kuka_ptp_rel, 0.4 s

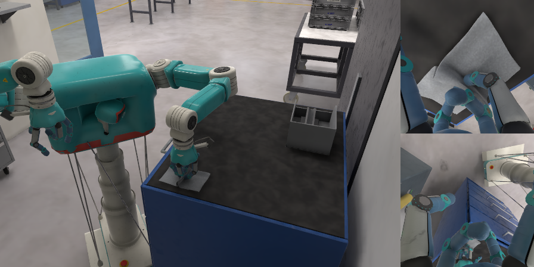R joints 112 53 -72 89 117 -105 -60, 438 -159 187, 0 -1 -100, -57 82 -1, 52, tips 0 -31 123, 97 0 107, 0 34 123, 17 0 79. L joints 93 49 -77 87 -80 90 101, 508 178 10, 0 1 -100, 73 68 1, 1, tips 0 2 119, 100 0 105, 0 -12 120, 18 0 80. Torso joints 433. Camera 1213 -86 673, -76 34 -55, 41 91 0

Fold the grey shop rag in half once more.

R: PTP_REL {A1 0.01, A2 0.08, A3 0.03, A4 0.14, A5 0.03, A6 0.01, A7 0.07}
R: GRIP(52.5)
L: PTP_REL {A1 0.92, A2 0.08, A3 0.49, A4 -0.58, A5 0.75, A6 1.02, A7 -0.81}
L: GRIP(0.0)
